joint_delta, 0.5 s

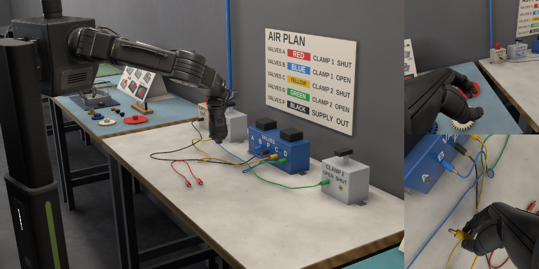R joints 66 67 -94 98 80 -61 146, 473 -314 82, 28 63 -73, -28 -67 -69, 7, tips 11 25 104, 22 45 106, 6 45 105, -8 34 48, -18 34 43. L joints 102 105 -136 107 154 -30 -56, 362 379 151, 4 -59 -81, -97 17 -17, 24, tips 13 -21 104, 20 -58 105, 6 -58 105, -8 -34 55, -18 -33 50. Torso joints 862. Base. Camera -743 -1594 688, 63 71 -32, 74 -68 -5

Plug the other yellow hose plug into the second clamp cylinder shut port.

R499494510456549496453493t503515495i497492497m499494497r500500500l500500500 L499500501500499500500501t500500500m500499500r500500499l500500500 B500500500
